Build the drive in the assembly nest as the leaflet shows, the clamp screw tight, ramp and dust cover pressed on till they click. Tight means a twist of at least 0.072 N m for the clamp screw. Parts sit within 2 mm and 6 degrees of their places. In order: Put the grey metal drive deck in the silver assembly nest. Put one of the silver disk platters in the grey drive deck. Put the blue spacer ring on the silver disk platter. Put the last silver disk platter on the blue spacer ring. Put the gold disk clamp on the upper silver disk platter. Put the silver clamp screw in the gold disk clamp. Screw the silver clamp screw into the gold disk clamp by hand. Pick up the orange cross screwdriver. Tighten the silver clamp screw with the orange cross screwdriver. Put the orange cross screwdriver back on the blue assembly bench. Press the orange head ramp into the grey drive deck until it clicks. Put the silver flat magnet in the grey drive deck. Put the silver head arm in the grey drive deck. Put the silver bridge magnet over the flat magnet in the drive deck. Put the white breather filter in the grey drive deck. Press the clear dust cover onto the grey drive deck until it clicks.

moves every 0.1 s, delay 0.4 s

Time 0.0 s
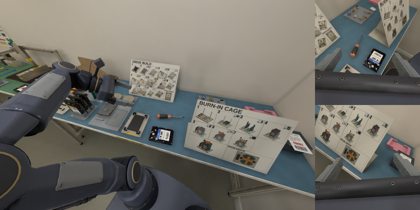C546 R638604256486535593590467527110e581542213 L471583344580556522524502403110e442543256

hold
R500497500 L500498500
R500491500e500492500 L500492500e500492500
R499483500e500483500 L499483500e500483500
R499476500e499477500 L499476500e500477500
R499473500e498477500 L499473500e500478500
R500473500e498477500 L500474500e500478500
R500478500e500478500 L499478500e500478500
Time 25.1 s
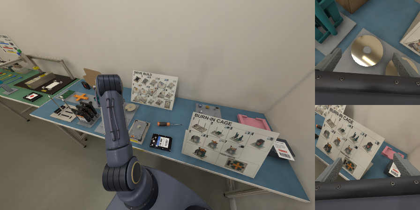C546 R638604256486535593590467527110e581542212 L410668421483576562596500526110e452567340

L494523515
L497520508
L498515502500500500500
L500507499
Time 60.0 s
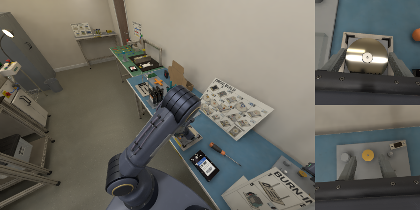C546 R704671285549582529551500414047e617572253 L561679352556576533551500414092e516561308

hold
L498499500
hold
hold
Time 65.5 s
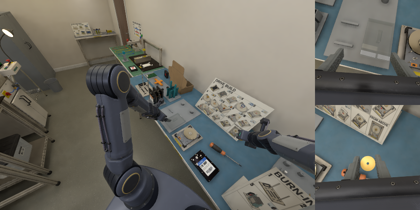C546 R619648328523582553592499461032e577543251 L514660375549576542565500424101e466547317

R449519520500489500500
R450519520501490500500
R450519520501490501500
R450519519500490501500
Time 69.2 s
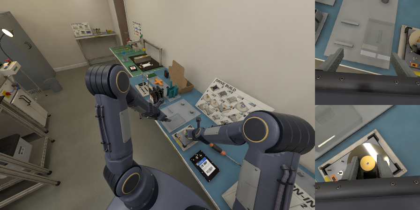C546 R560678353500582557600500501039e568560284 L514659375549576542565500424101e465547316

R505479497501501500500
R511471493500503500500
R524469486500506500500
R537470480499509500500
R547471476499511501500
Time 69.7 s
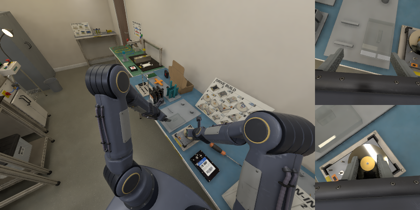C546 R561676353500582557600500501039e567559283 L514659375549576542565500424101e465547316

R548471476499511501500
R548472475499512500500
R546472475499512499500
R547471475499512500500
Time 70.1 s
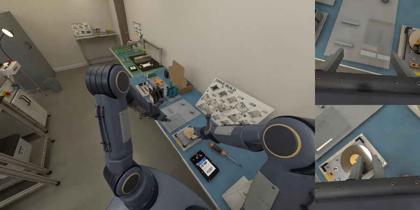C546 R572664347505582556600500491020e566551272 L514659375549576542565500424101e465547316

R547472476499511500500e498490476
R548472476499511500500
R546473476499512499500
R546472476499512499500
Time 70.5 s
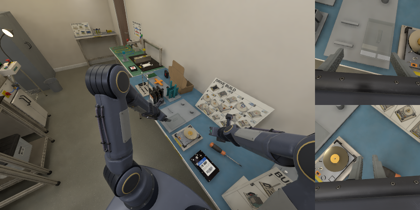C546 R591652337513583554597500475020e566544259 L514659375549576542565500424101e465547316

R547473475499512500500
R550481474500512500500
R550492473499512500500
R551504472499513500500
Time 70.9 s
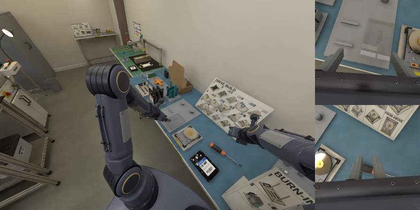C546 R610641328522584550592500460020e565540250 L514660375549576542565500424101e465547317

R551512473499513500500
R549518473500512500500
R548520473500512500500
R549521472500512500500
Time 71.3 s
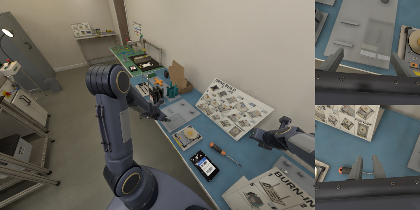C546 R630635317529584545584500445020e566540246 L514659375549576542565500424101e465547317

R547521474499512500500e531514511
R547520474499512500500e531516510
R548521473500512500500e532518512
R547520474500512501500e531520512
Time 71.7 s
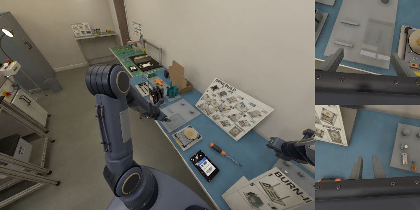C546 R651643306536585539573500431020e576543250 L514659375549576542565500424101e465547317

R547520473500512501500e531523512
R547520473500512500500e530525512
R547521473500512500500e530527512
R548521473499512500500e531531511
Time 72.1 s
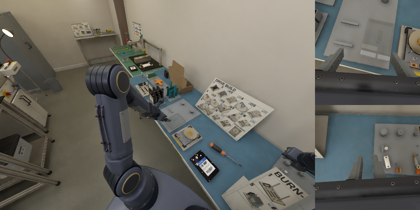C546 R670652296541585531560500420020e589550255 L514660375549576542565500424101e465547317

R547521474499512500500e530533510
R545519474500511500500e529535509
R543518475500511500500e527536508
R535515479500509500500
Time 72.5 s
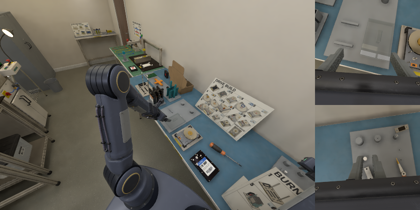C546 R690661285545586524545501411020e602560259 L514660375549576542565500424101e465547317

R524511486500506500500
R513505492500504499500
hold
hold
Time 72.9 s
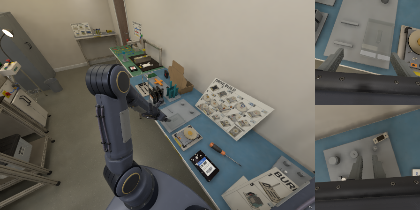C546 R709669275547587515531500405020e614574263 L514660375549576542565500424101e465547317

hold
hold
hold
R498498500
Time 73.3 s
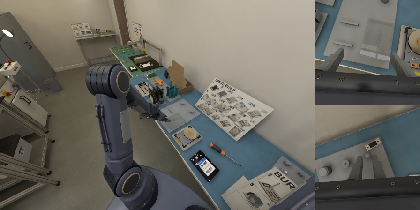C546 R714672272548587513526500403020e618580263 L514660375549576542565500424101e465547317

hold
R498498500
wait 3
R506506501
R513513503
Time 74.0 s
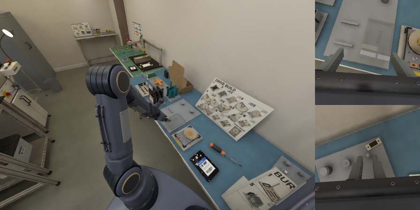C546 R713671272548587513526500404020e618580264 L514660375549576542565500424101e465547317

R514519503
R510518502500499500500
R504516500
R500512500
hold
